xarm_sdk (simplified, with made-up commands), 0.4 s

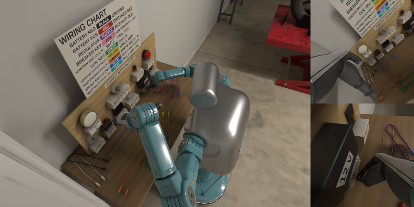R 616 -212 869, 59 43 -68, -8 -81 -58, 0, tips 16 41 123, 17 50 124, 7 45 62. L 328 341 1283, 0 0 -100, -100 0 0, 96, tips 15 12 123, 21 -106 124, 4 -106 125. Base. Camera 13 601 1927, 35 -52 -78, -87 -49 -6
right.set_servo_cartesian([616.4, -212.2, 868.7, -139.8, -26.7, -26.3])
right.set_gripper_position(0)
right.move_thumb(15.8, 41.2, 122.7)
right.move_index(17.2, 50.2, 124.3)
right.move_middle(6.8, 45.3, 62.2)
left.set_servo_cartesian([327.9, 341.2, 1283.2, -179.9, 0.0, -90.0])
left.set_gripper_position(850)
left.move_thumb(15.1, 12.0, 123.1)
left.move_index(21.2, -105.6, 124.2)
left.move_middle(4.1, -106.2, 125.3)
base.move(0.0, 0.0, 0.0)

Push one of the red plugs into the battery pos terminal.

right.set_servo_cartesian([620.8, -211.3, 867.9, -139.7, -26.8, -26.3])
right.set_gripper_position(2)
right.move_thumb(18.4, 62.2, 113.2)
right.move_index(21.6, 28.1, 112.6)
right.move_middle(6.8, 45.3, 63.2)
left.set_servo_cartesian([328.9, 341.4, 1282.8, -180.0, 0.0, -90.0])
base.move(0.0, -0.1, 0.0)
